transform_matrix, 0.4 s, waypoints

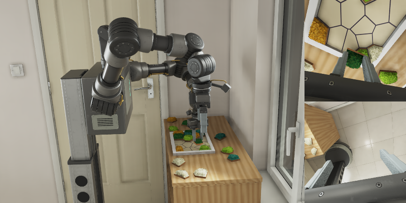R 449 -446 434, 0 0 -100, 0 -100 0, 110. L 485 233 77, 0 0 -100, 95 32 0, 34. Base. Camera 344 -1633 895, -6 95 -30, 100 4 -5
right matrix: 1.000 0.000 0.000 0.449 0.000 -1.000 0.000 -0.446 0.000 0.000 -1.000 0.434; gripper: 0.110
left matrix: -0.320 0.947 0.000 0.485 0.947 0.320 0.002 0.233 0.002 0.000 -1.000 0.077; gripper: 0.034
base: 0.000 0.000 0.000

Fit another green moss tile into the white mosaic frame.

right matrix: 1.000 0.000 0.000 0.449 0.000 -1.000 0.000 -0.447 0.000 0.000 -1.000 0.433
left matrix: -0.726 0.688 0.001 0.488 0.688 0.726 0.000 0.274 0.000 0.000 -1.000 0.067; gripper: 0.022
